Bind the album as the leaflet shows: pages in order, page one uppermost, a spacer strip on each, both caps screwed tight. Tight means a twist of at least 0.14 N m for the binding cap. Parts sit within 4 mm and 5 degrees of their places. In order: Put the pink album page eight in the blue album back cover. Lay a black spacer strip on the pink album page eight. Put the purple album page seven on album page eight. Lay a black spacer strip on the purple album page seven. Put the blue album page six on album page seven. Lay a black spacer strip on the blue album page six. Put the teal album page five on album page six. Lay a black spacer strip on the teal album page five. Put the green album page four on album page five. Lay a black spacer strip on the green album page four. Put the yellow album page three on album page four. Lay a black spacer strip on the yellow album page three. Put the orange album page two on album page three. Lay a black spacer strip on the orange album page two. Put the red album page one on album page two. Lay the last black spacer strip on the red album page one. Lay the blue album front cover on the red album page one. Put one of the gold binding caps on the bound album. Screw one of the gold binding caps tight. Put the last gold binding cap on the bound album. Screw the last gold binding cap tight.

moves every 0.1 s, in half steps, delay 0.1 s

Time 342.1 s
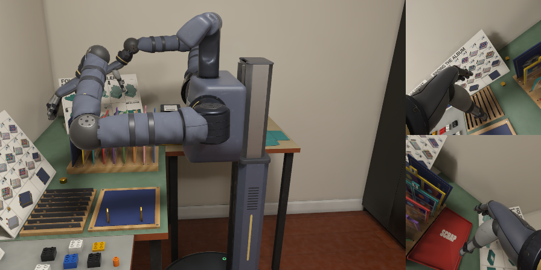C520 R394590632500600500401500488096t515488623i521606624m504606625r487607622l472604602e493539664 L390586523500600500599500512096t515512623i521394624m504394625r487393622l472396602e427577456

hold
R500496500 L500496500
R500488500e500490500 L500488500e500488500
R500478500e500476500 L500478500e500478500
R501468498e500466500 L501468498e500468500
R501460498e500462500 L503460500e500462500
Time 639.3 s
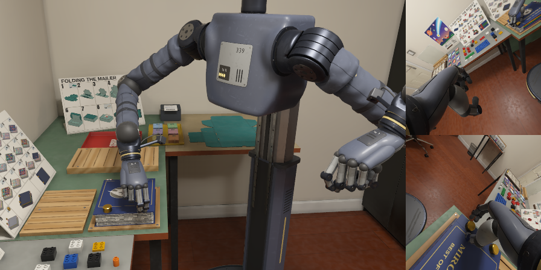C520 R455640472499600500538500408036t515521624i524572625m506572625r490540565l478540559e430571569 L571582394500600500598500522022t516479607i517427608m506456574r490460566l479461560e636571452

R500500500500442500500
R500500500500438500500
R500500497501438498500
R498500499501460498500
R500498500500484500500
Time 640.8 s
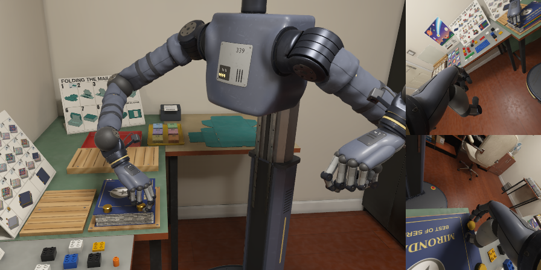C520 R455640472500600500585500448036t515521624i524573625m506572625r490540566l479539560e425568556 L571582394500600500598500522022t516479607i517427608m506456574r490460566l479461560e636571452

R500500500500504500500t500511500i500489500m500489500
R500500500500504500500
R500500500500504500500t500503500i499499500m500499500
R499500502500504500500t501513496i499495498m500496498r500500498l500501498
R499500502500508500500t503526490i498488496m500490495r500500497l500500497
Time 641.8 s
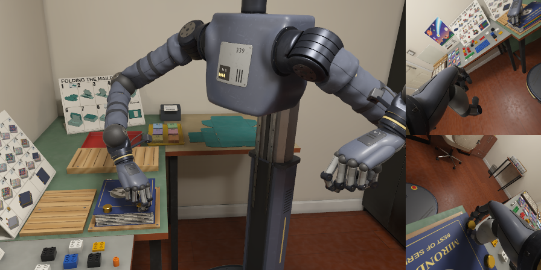C520 R455640472500600500561500421016t514533623i524564625m505562624r491540561l479539555e426568563 L571582394500600500598500522022t516479607i517427608m506456574r490460566l479461560e636571452

R503498500500548500500l500500498
R501498498500548500500t505530487i498484494m500487494r500501497l500501498
R501500498500550500500t504528488i498485495m500488495r500501498
R503500500500552500500m500489495l500501499
R503498500500556500500t504526489i497486495r500501499l500501499
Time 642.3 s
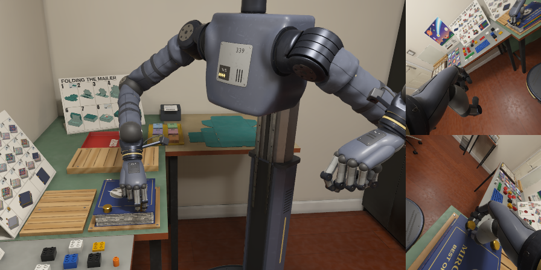C520 R455640472500600500518500402016t514532623i524563625m505562624r490541557l479540552e432572571 L571581394500600500598500521022t516479607i517427608m506456574r490460566l479461560e636571452

R504500498500564500500t504525490i497487496m500490496
R502500497500570500500r500501499l500501499
R501498498502566501500r499501499
R501498498502560501500r499502499
R501498498502554501500t505524491
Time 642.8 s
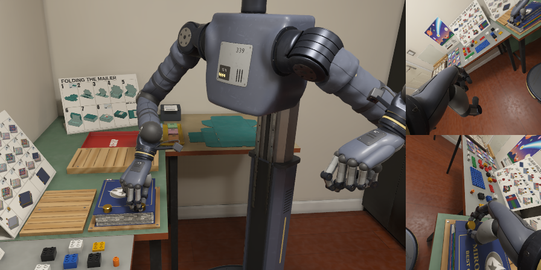C520 R455640473500600500460500408016t514532624i523564625m505562624r490542556l478542551e446586574 L572581394500600500598500522022t516479607i517427608m506456574r490460566l479461560e636571452

R501498498502550501500
R500500497502548501500e544536475
R500500497502546501500t504524491i498488496m500492496
R501500498502542501500
R501500498500538500500i498489496
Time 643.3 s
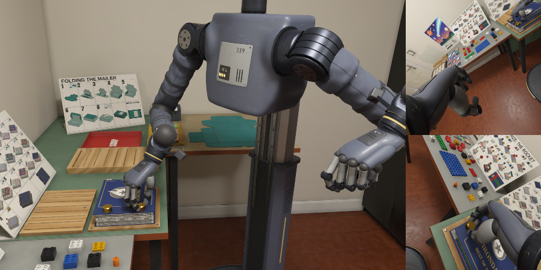C520 R455640473500600500424500436016t512531624i523563625m505562624r490543556l478542551e460596570 L572581394500600500598500522022t516479607i517427608m506456574r490460566l479461560e636571452

R498500499500524500500t507523491m500490496
Rt509524491
hold
Rt510525491i498488496
Rt508519494i499491497m500492497
R498498499503498500500t503507498i499497499m500497499
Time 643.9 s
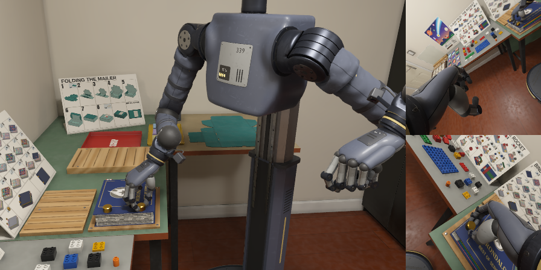C520 R455640473500600499415499447016t511532623i524563625m505562624r490543556l478542551e465599567 L572582394500600500598500522022t516479607i517427608m506456574r490460566l479461560e636571452

R498498499503494500500t500499500i500501500m500501500
R500498500500492500500t500498500i499502500m500502500
R500500500500486500500t500498500i500503500m500504500
R500500500500462500500t500497500i500504500m500505500
R499500502500434500500t502492500i500507500m500507500r500498504l500498504
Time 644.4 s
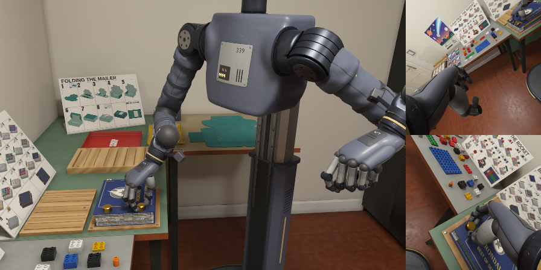C520 R455640472500600500422500438023t511528624i524566625m505565624r490543556l478542551e463598567 L572582394500600500598500522022t516479607i517427608m506456574r490460566l479461560e636571452

R499500502501414498500t503493500m501506500r500499504l500499503e408432536
R497500500501410498500t503496501m501504501r500498507l501498506
R496500502498442499500r500500504l501500503
Rt501500500r500500503l500500503
Rr500500502l500500502
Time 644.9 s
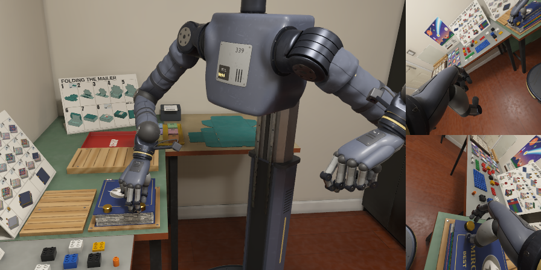C520 R454640472499600500473500404036t514521625i524572625m506572625r490541563l478540557e444584574 L571582394500600500598500522022t516479607i517427608m506456574r490460566l479461560e636571452

Rt501500500r500500502
hold
Rr500500501l501500501
Rt500508500i500493500m500491500r500499501
R500500500500502500500t500512500i500489500m500488500
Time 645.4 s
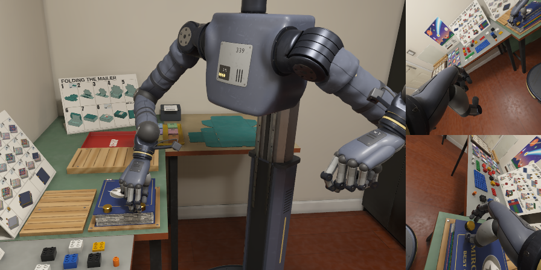C520 R455640473500600500473500404036t515521624i524572625m506572625r490541565l479539559e444583575 L571582394500600500598500522022t516479607i517427608m506456574r490460566l479461560e636571452

Rt500508500i500492500m500493500
R500500500500504500500t501509498i499497499m500497498r500500499
R500500500t502519493i498492497m500493496r500500497l500500498
R500498500500504500500t504529488i498487495m499488494
R498498499500514500500t504529488i498485495m499488495r500500497l501500497
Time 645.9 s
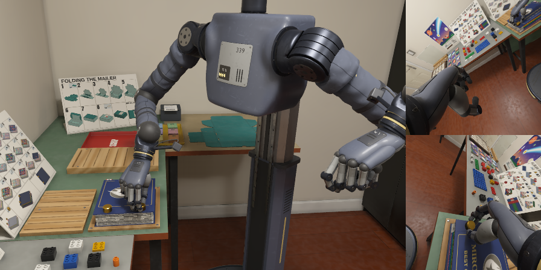C520 R455640473500600500471500404018t515531624i523565625m506562624r490540564l479540558e445584575 L571582394500600500598500522022t516479607i517427608m506456574r490460566l479461560e636571452

R500498497500530500500t504530487i498483494m500486494r500500497
R501496498502542501500t505532485i497482494m500486494l501501498
R501496498500546500500m500487494r500500497l500500498
R501498498500546500500t507530487i497483494l500500498e542534481
R501496498500548500500t508528488i497485495m500488495r500501497l500500498
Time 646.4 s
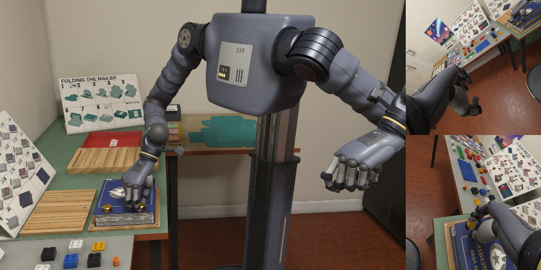C520 R455640473500600500441500419015t511533623i524564625m506561624r490540560l479540554e453591573 L571582394500600500598500522022t516479607i517427608m506456574r490460566l479461560e636571452

R501496498502548501500t510526489i498486495m499489495l500501498
R501496498502546501500t511524491i497488496m499490496r500501498l500501498
R503496500502536501500t512522492i498489496m499491496r500501498
R504496498500518500500t512520493m500494497l500501499
R502496497t513518494i498490497m500495498r500501499l500501499
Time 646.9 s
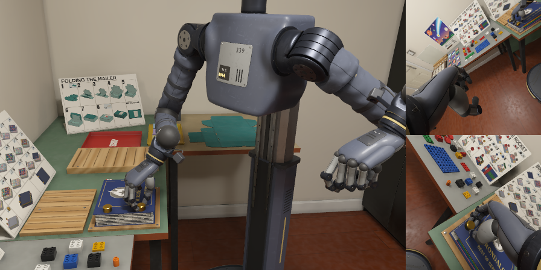C520 R455641473500600500416500446013t509534623i525563625m505559624r490541557l478541552e465599567 L571581394500600500598500521022t516479607i517427608m506456574r490460566l479461560e636571452

Rt513517494m500496498r500502499
hold
R502496497500498500500t507509498i498494498m500498499r499500500
R502496494500494500500t499500500i500499500m500499500r500499500
R502496494500490500500t499499500i500501500m500501500
R502496497500488500500t500498500i500503500m500503500r500499500
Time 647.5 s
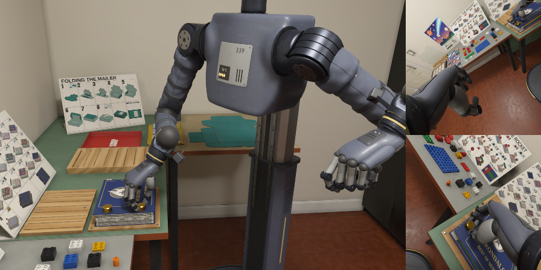C520 R455640473500600500417500444015t509532623i525564625m505560624r490542556l478542551e465599567 L571582394500600500598500521022t516479607i517427608m506456574r490460566l479461560e636571452

R502496497500488500500t501497500i500504500m500505500
R502498497500486500500t503491500i500508500m500509500r500499502l500499502
R501486498500490500500t505482500i500514500m501518500r500499504l501498503
R499462502t505485500i499510500m501514501r500499507l501498505e481492498
R499438502500498500500t503492501l500499503
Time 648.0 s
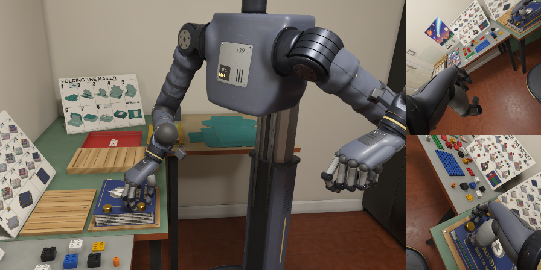C520 R455638472500600500423500436043t512518624i525577625m506575624r490541559l478540553e462597568 L572582394500600500598500522022t516479607i517427608m506456574r490460566l479461560e636571452

R500418500r500499503l500500502
R500406500r500500502l500500502
R501404498t501501500r500500502
R502418497r500500502e477500458
R501438498r500500502l500500502
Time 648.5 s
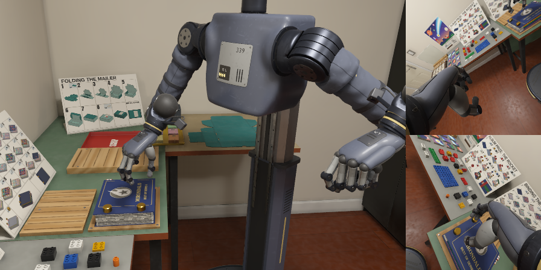C520 R455614472500600500424499435050t515514624i524579625m506579625r490540564l478540557e457597563 L572582394500600500598500522022t516479607i517427608m506456574r490460566l479461560e636571452

R497462500
R498482499
R500496500l501500501
hold
hold
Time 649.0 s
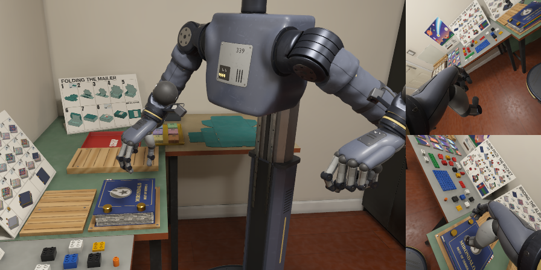C520 R455607472500600500424500435050t515514624i524579625m506579625r490540566l479539559e454596557 L572582394500600500598500522022t516479607i517427608m506456574r490460566l479461560e636571452

hold
hold
hold
hold
hold
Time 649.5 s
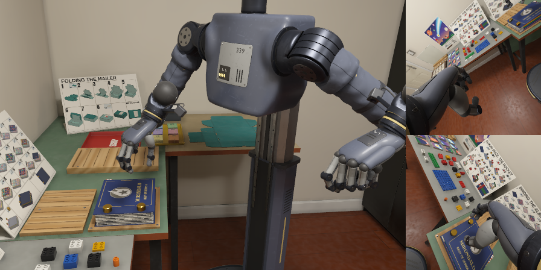C520 R455607472500600500424500435050t515514624i524579625m506579625r490540566l479539560e454596557 L571582394500600500598500522022t516479607i517427608m506456574r490460566l479461560e636571452

hold
hold
hold
hold
hold
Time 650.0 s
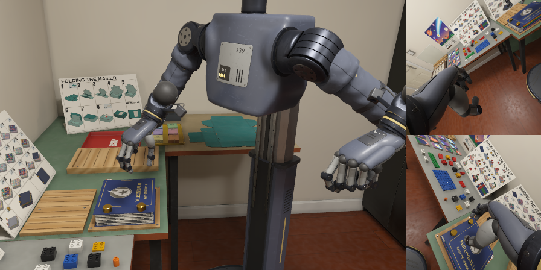C520 R455607472500600500424500435050t515514624i524579625m506579625r490540566l479539560e454596557 L572582394500600500598500522022t516479607i517427608m506456574r490460566l479461560e636571452

done
